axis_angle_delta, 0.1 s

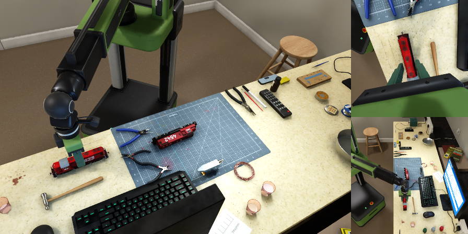R 711 151 42, 0 0 -100, 70 71 0, 39. Camera 1092 561 829, -64 -15 -75, -30 95 7

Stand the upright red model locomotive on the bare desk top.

position: 0.0 0.0 0.0; gripper: 3.6
